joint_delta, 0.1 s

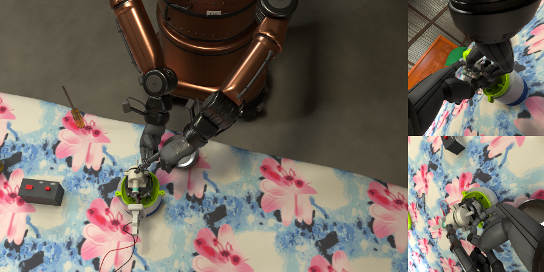R joints -1 90 28 49 65 -33 54, 750 20 171, 94 30 -15, -4 -33 -94, 0, tips 14 33 91, 16 46 92, 6 38 52, -8 36 47. L joints 23 97 72 39 -70 32 -40, 731 61 158, 22 -16 -96, -71 64 -27, 5, tips 19 -60 89, 24 -121 80, 4 -34 54, -8 -32 49. Torso joints 11. Camera 1172 264 1273, -44 -11 -89, -25 97 1

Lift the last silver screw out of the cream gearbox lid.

R502494498514492497513500t502513492i503487491m500500500r500500500 L498502498496499501500498t500500500i500505507m500500500r500500500
